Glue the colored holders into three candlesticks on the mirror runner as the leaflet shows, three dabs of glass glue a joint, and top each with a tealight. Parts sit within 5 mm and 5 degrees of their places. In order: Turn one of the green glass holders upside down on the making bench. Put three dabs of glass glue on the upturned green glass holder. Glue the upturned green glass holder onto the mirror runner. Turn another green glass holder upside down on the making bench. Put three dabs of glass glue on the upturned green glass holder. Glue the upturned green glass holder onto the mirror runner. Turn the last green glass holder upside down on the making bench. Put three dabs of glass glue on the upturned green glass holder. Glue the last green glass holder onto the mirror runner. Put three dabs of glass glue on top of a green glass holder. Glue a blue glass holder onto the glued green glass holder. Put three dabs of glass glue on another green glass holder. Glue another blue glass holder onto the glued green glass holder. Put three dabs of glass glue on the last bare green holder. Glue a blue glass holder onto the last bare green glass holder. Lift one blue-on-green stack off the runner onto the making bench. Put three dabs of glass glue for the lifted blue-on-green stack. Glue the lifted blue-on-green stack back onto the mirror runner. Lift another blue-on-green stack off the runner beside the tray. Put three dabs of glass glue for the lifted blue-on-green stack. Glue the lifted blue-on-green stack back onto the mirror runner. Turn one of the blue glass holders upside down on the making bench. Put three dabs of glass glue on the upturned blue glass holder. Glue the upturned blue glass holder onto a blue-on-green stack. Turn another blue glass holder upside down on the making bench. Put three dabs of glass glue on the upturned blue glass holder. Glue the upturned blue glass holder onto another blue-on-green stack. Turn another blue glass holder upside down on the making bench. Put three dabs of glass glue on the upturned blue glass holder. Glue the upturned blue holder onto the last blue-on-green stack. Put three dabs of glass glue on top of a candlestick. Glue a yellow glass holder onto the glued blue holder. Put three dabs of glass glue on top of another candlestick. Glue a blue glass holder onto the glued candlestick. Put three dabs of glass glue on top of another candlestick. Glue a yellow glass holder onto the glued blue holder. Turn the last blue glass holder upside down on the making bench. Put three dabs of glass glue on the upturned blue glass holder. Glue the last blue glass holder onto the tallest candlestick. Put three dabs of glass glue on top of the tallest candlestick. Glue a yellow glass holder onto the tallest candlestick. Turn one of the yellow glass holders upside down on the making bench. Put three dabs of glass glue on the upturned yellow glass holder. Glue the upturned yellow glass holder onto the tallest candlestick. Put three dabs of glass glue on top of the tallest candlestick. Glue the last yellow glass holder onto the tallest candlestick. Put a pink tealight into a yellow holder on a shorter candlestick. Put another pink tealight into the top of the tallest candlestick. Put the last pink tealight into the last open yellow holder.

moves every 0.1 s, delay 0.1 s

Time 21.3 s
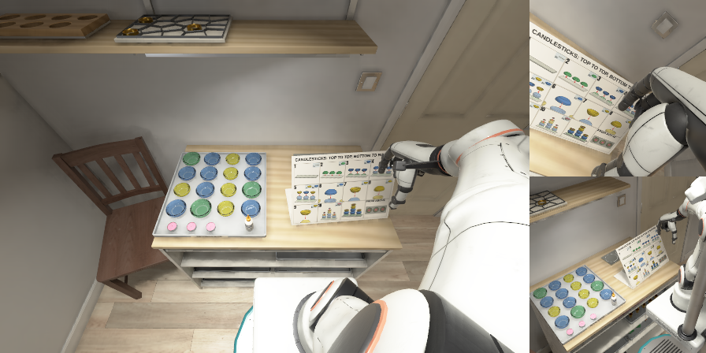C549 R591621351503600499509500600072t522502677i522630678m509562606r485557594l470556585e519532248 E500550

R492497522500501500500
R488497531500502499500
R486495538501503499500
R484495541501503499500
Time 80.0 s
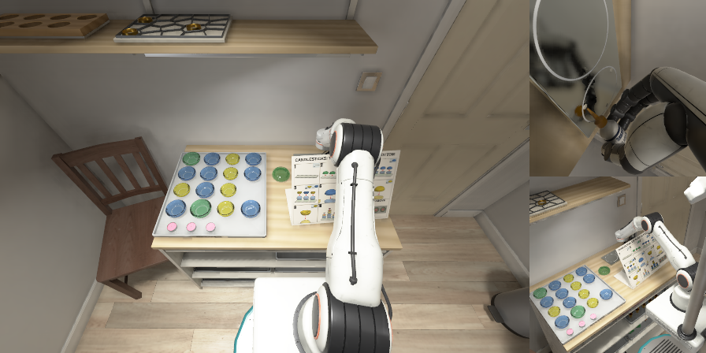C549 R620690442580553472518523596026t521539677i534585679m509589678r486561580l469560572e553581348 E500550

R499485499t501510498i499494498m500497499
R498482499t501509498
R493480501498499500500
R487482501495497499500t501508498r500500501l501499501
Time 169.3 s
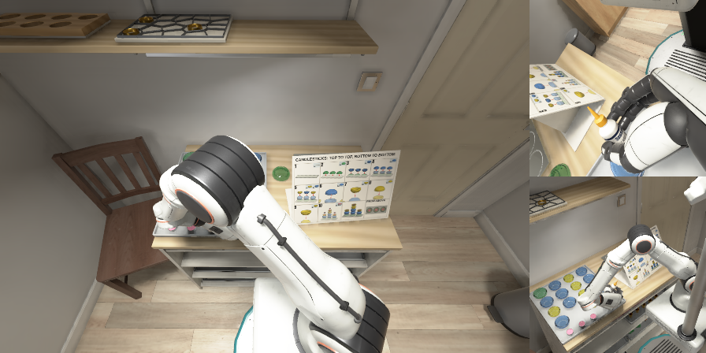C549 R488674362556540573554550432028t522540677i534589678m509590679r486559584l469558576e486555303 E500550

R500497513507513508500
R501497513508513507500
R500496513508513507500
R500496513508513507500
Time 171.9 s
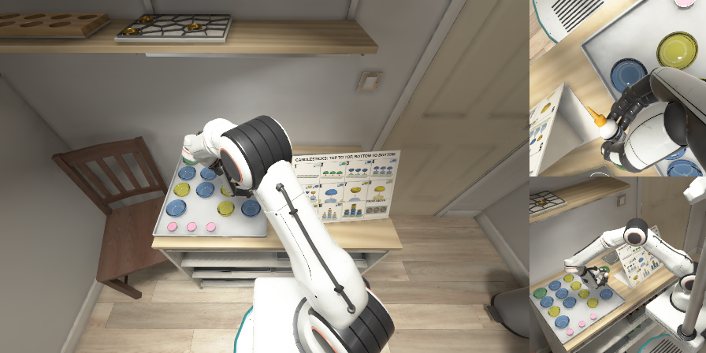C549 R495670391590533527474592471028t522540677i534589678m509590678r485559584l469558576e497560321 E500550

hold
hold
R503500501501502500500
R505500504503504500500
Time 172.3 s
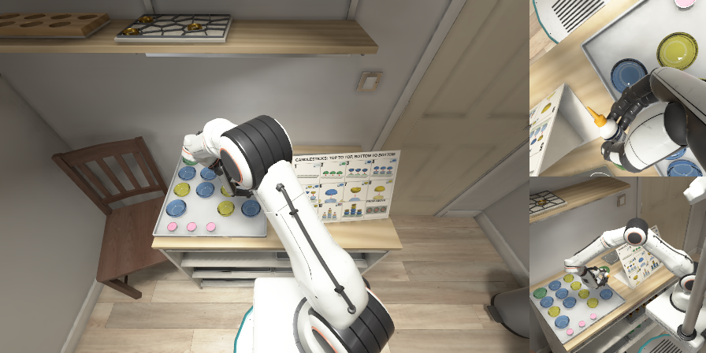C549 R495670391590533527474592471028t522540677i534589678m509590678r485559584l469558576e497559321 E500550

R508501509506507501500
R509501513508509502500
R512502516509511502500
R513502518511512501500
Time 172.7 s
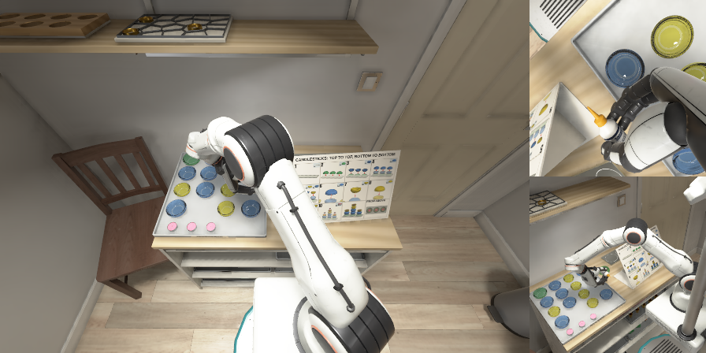C549 R498671394592532520471594482028t522540677i534589678m509590678r485559584l469558576e499561324 E500550

R514502519512513501500
R515502519512512501500
R516502520512512501500
R518502519512512501500
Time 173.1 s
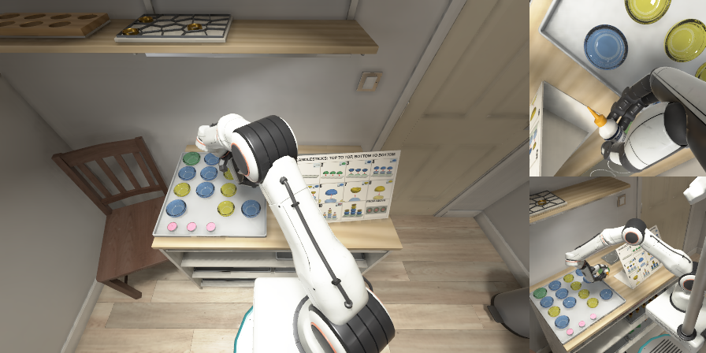C549 R504672402595531507468595503028t522540677i534589678m509590678r485559584l469558576e501564328 E500550

R518502519512511501500
R519503520513511501500
R521504520513511500500
R523503521513511500500
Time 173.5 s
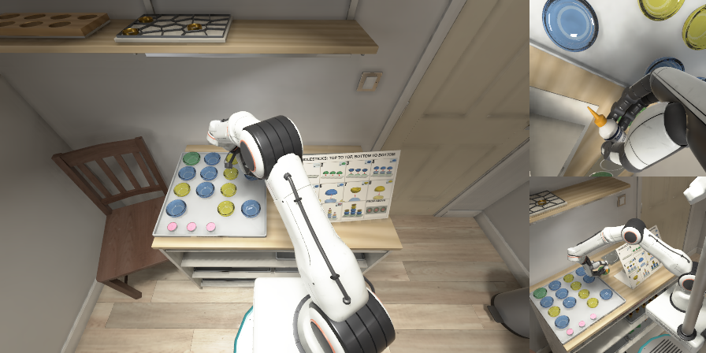C549 R512674411594533494470592527028t522540677i534589678m509590678r485559584l469558576e505567332 E500550

R524503523513510500500
R525504524514510500500
R527504524514510500500
R529504525514509500500
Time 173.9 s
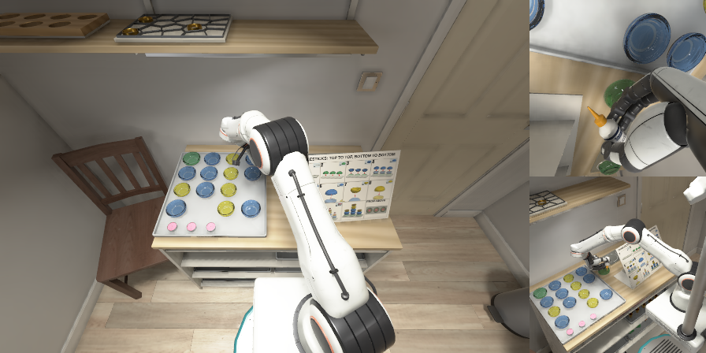C549 R522676420593534484477584549028t522540677i534589678m509590678r485559584l469558576e509571337 E500550

R532504526515508500500
R533503527515508500500
R536503527515507500500
R540502527515505499500
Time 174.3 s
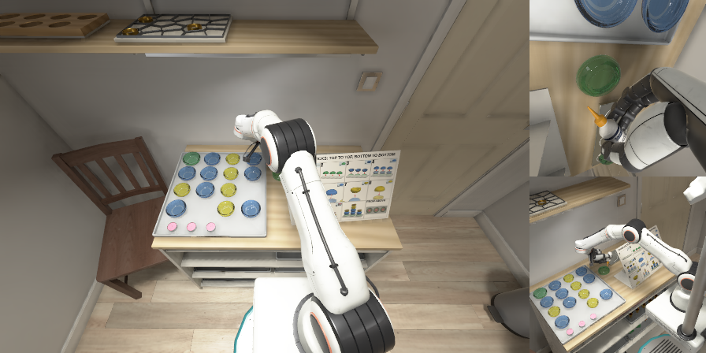C549 R535678432590539478486571569028t522540677i534589678m509590678r485559584l469558576e514575342 E500550

R544501527515504499500
R545500526514503499500
R545498526512501499500
R546497526511500498500
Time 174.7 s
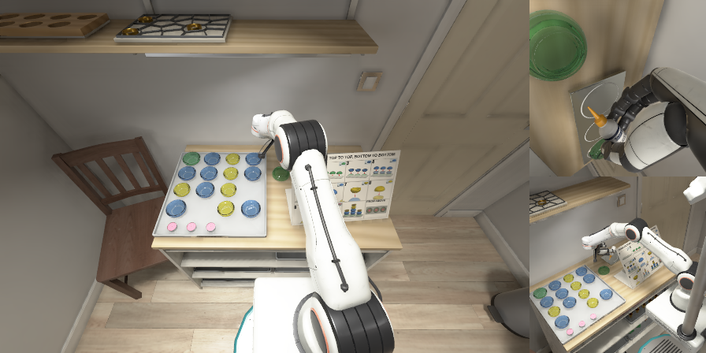C549 R553679443588542479494555583028t522540677i534589678m509590678r485559584l469558576e522577345 E500550

R548496524510498498500
R548494520509496498500
R548492519507494498500
R549492518506493498500
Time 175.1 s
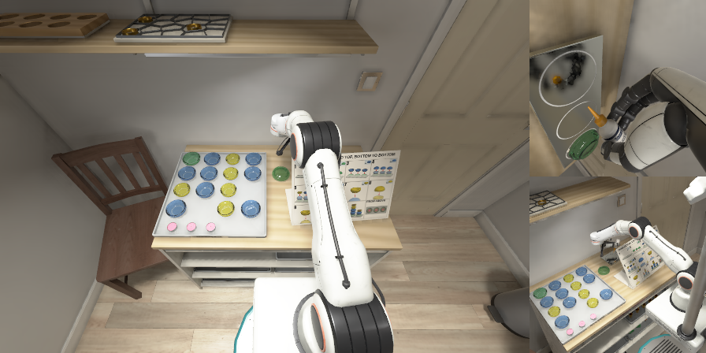C549 R574678455589543485494543590028t522540677i534589678m509589678r485559584l469558576e531579347 E500550

R550493515505493497500
R546495511504492497500
R536500507502493498500
R525505504501494499500
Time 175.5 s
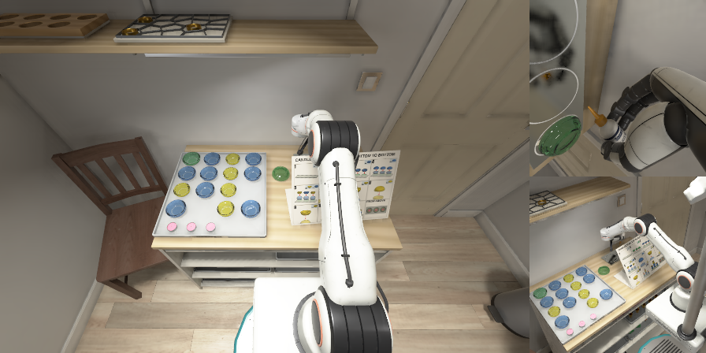C549 R594675462591540496487537592028t522540677i534589678m509589678r485559584l469558576e541579348 E500550

R513511502501496499500
R504514500
R500514499
R499511499
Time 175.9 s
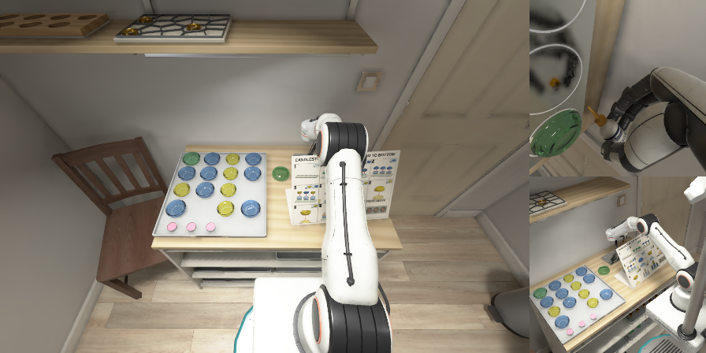C549 R601680464592540501483536592028t522540677i534589678m509589678r485559584l469558576e545581349 E500550

R499508499
R499504499
hold
hold
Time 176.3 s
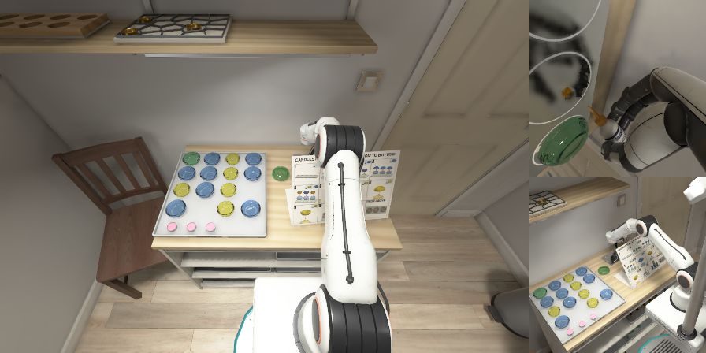C549 R601684464592539501483536592028t522540677i534589678m509589678r485559584l469558576e545583350 E500550

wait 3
R500499499
hold
hold
R499501500500500499500
R498503500499499499500
R498505500499498498500
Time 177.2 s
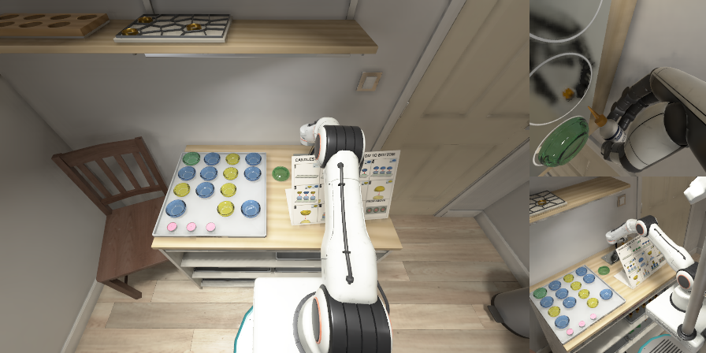C549 R601684464592539502483536592028t522540677i534589678m509589678r485559584l469558576e544584350 E500550

R499505500
R499506499499499499500
R500505500499499499500
hold
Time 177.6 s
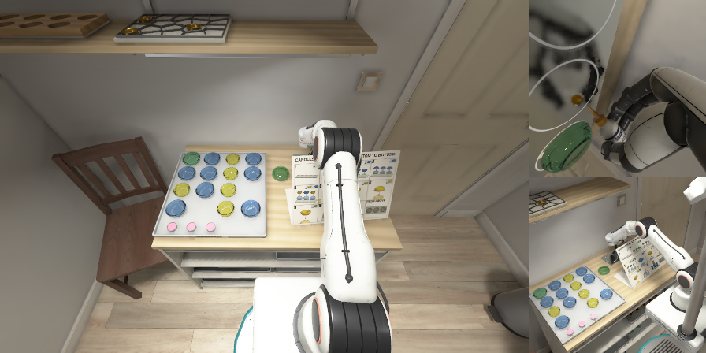C549 R600687464593537503482538591028t522540677i534589678m509589678r485559584l469558576e544586351 E500550

R500501499
hold
R500500499
hold
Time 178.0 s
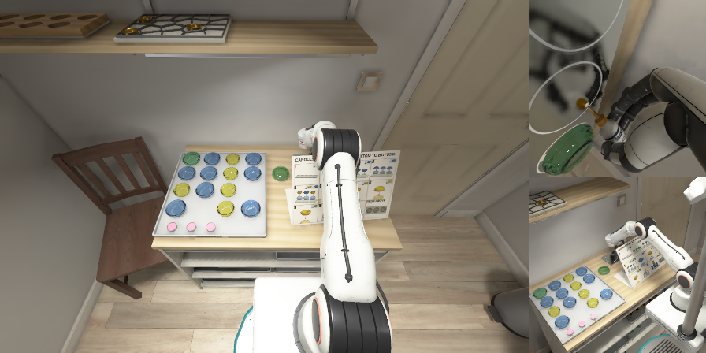C549 R600688465593536503482539590028t522540677i534589678m509589678r485559584l469558576e544587351 E500550

hold
Rt501508498
Rt501513497i499495499m499493497
Rt501515497i499494499m499492497r500501498l501501498
Rr500501497
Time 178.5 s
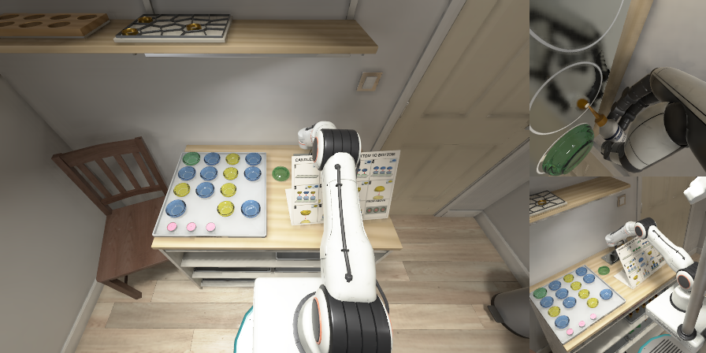C549 R600689465593536503482539590027t523541677i534589678m509589678r485559584l469558576e544587351 E500550

Rr500501497l500501498
Rt501514496i499493498r500501498l500501498
hold
hold
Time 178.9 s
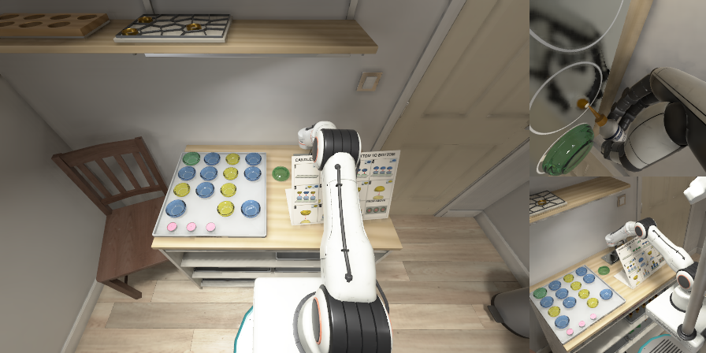C549 R600688465593536503482539590027t523541677i534589678m509589678r486561580l469559573e544587351 E500550

R500496499t501512497i499495498m500494497r500501499
R500494498t500510498i499496499
R496493497501503500500t500509498m500495498
R492495494502507500500t500508498i499496499
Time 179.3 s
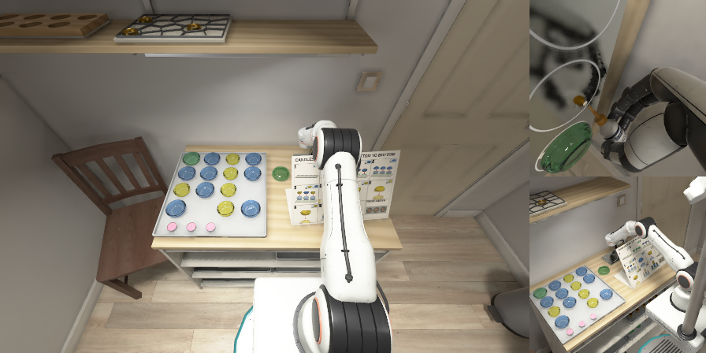C549 R600687464593536503482538591027t523541677i534589678m509589678r486561580l469559572e544586351 E500550

R487497492503509501500
R485498490503511501500t500508498m500496498r500499501l501500501
R484499490504512501500t500507499i500497500m500496499l501499502
R483500490504513501500r500499502
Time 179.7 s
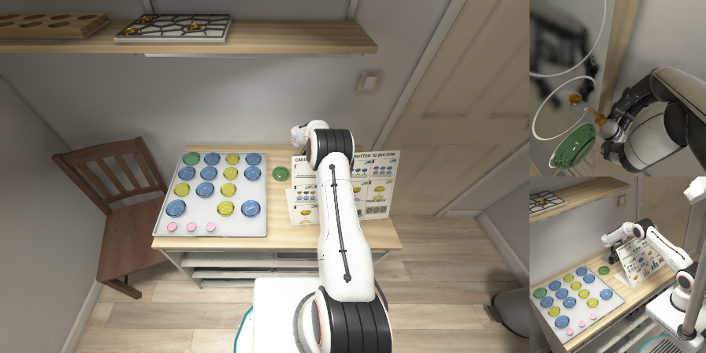C549 R595686460592538491495534594027t523540677i533589678m509589678r486561580l469559573e540587351 E500550

R483499490503513500500i500497499
R483499490503512500500l501500501
R485499492503510500500t499507498r500500501
R488501493502508501500
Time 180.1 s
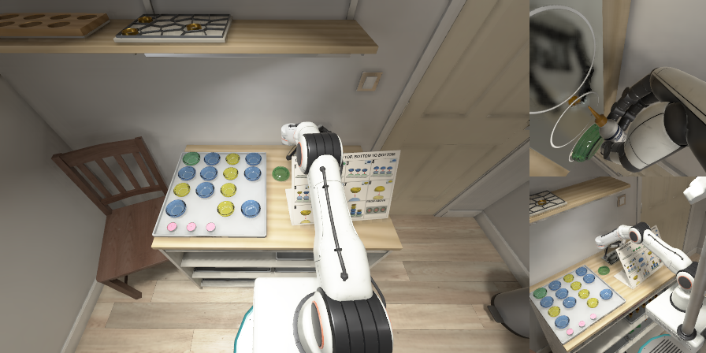C549 R587687456588540477512528595028t523540677i534589678m509589678r486560582l470558574e535591352 E500550

R494503496501504500500
R499503498
R501503498
hold
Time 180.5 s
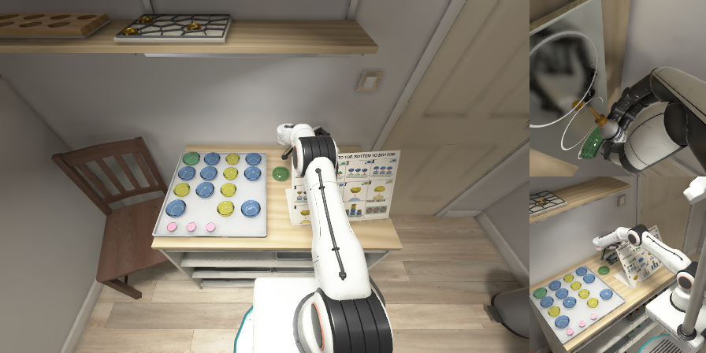C549 R585688454587541472517527595028t522540677i534589678m509589678r486560583l470558575e533594353 E500550

Rl500499501
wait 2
R501499498
hold
R501498498
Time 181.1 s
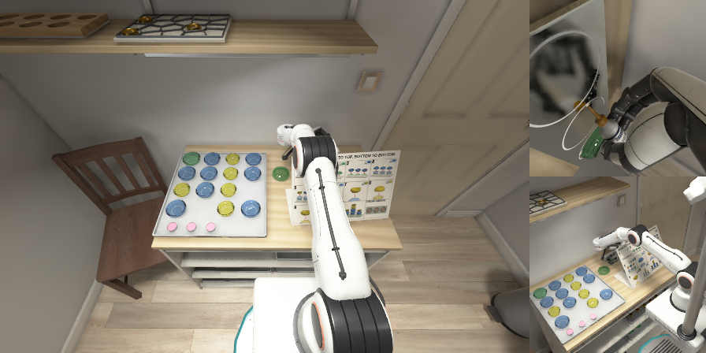C549 R585688454587541473517527595028t522540677i534589678m509589678r486560583l469557575e533594353 E500550

hold
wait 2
Rt500511498i499496499m500495498
Rt500514497i499494499m499493497r499500499l501501499
Rt500515497r499501498l500501498
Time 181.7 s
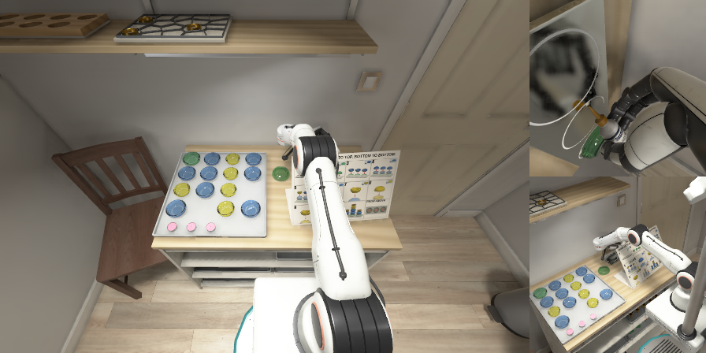C549 R585688454587541473517527595027t522540677i534589678m509589678r486560583l469557575e533594353 E500550

Rr500501497l500501498
Ri499494498m500493497l500501498
hold
hold
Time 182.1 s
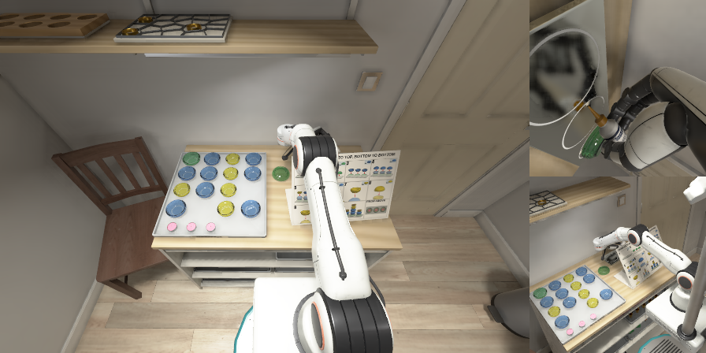C549 R585688454587541473517527595027t522541677i534589678m509589678r486561580l469559573e533594353 E500550

R501497499t500512497i499495499m500494498r499501499
R501494498500501500500t500510497i499496499
R504493494501502500500t500509498m500495498
R508494490502504500500t500508498
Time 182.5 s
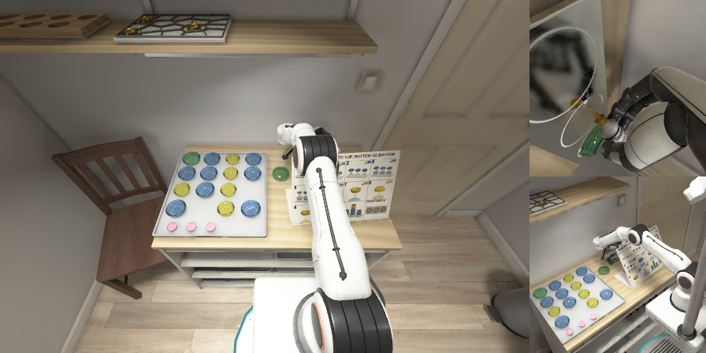C549 R585687453587541472518527595027t522541677i533589678m509589678r485561580l469559572e533593353 E500550

R512495485503507500500i500497499m500496498
R513497482503509500500t500508498r500499501l501500501
R513499481503509499500t500507498l501499501
R513499481503509499500r500499502l501499502
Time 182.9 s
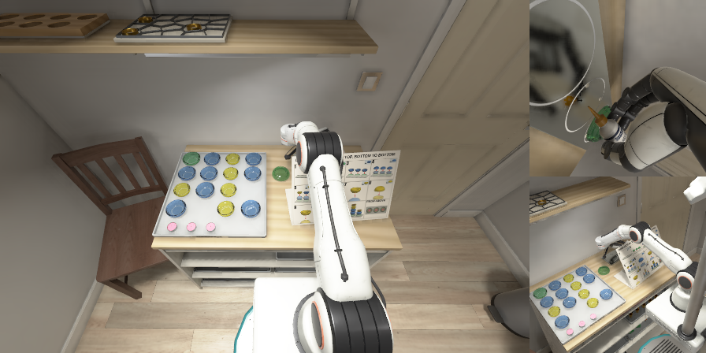C549 R590686447583542465528523593027t522540677i534589678m509590678r485561580l469559573e534590352 E500550

R513499481503509499500
R513499481503509499500m499496499
R512500484503507499500r500500501l501500501
R510502487502506500500
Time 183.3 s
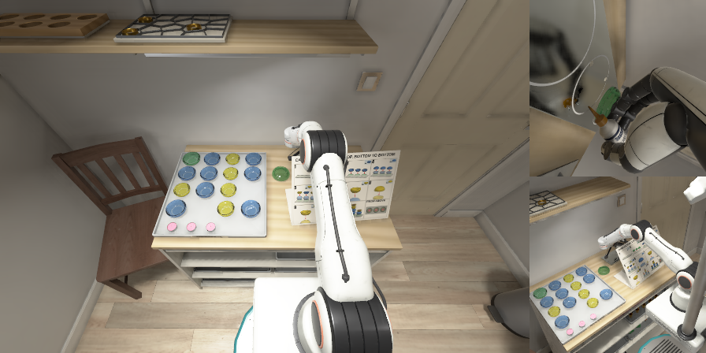C549 R595686438579544457540518590028t522540677i534589678m509589678r486560582l469558574e536588352 E500550

R505504492
R502504497
R500503499
R500501500
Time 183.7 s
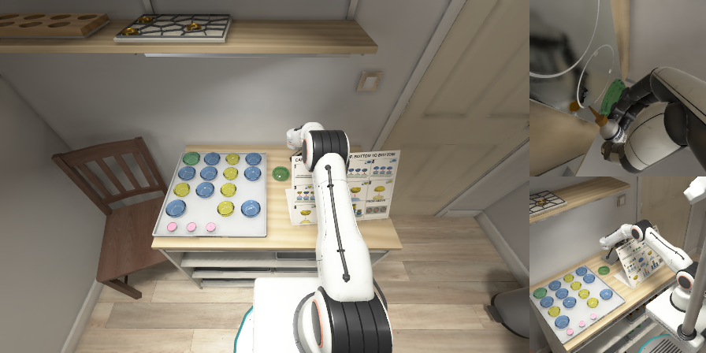C549 R597688436577544454543517589028t522540677i534589678m509589678r486560583l469558575e538588352 E500550

hold
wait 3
R500499500
hold
hold
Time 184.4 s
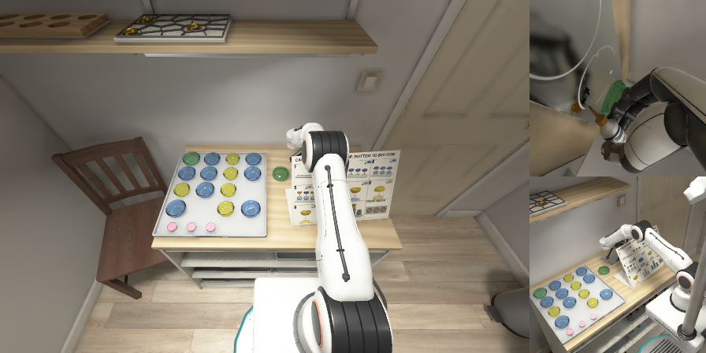C549 R597688436577544454543517589028t522540677i534589678m509589678r486560583l469558575e538589352 E500550

hold
Rt500510498i499496499m500495498
Rt500514497i499494498m500493497r500500499
Rr500501498l500501499
Rr500501497l500501498
Rm500493498
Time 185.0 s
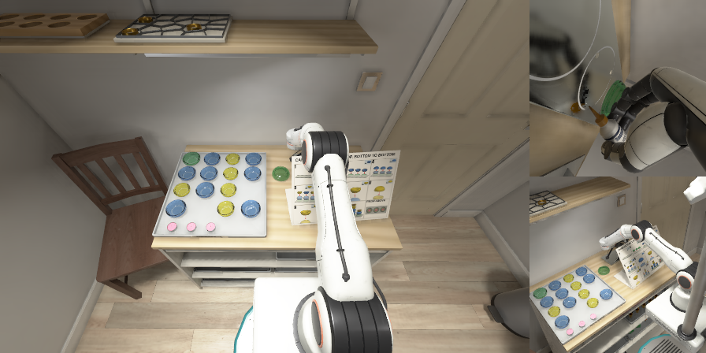C549 R597688436577544454543517589027t522541677i534589678m509589678r486561582l469559574e538589352 E500550

hold
hold
R500500500
R500501500
